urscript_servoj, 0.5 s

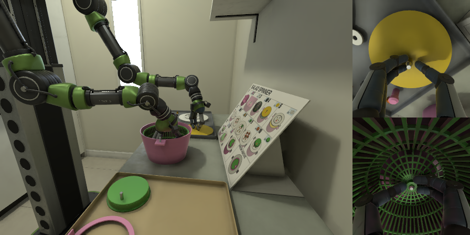R joints -19 9 81 20 -56 147, 544 -24 21, -1 0 -100, -70 -72 1, 14, tips 0 -17 129, 12 12 130, -12 17 131. L joints 8 21 66 34 -68 114, 629 247 29, -2 2 -100, 65 -76 -3, 14, tips 0 16 145, 12 -14 147, -12 -15 146. Torso joints 705. Base. Camera 727 -580 336, -24 93 -29, 97 25 -1
servoj([-0.3381, 0.1639, 1.4083, 0.3542, -0.9704, 2.5718]) # right
rq_move(226) # right
set_thumb([0.000, -0.017, 0.129]) # right
set_index([0.012, 0.012, 0.130]) # right
set_middle([-0.012, 0.017, 0.131]) # right
servoj([0.1459, 0.3691, 1.1515, 0.6001, -1.1924, 1.9936]) # left
rq_move(227) # left
set_thumb([0.000, 0.016, 0.145]) # left
set_index([0.012, -0.014, 0.147]) # left
set_middle([-0.012, -0.015, 0.146]) # left
set_torso([0.705])
set_base([0.000, 0.000, 0.0000])

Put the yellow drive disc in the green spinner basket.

servoj([-0.3378, 0.1632, 1.6343, 0.3120, -1.1822, 2.6601]) # right
rq_move(201) # right
set_thumb([0.000, -0.022, 0.129]) # right
set_index([0.012, 0.021, 0.130]) # right
set_middle([-0.012, 0.021, 0.131]) # right
servoj([0.1455, 0.3687, 1.1486, 0.5979, -1.1914, 1.9938]) # left
rq_move(249) # left
set_thumb([0.000, 0.009, 0.145]) # left
set_index([0.012, -0.013, 0.147]) # left
set_middle([-0.012, -0.008, 0.146]) # left
set_base([0.000, 0.000, -0.0001])
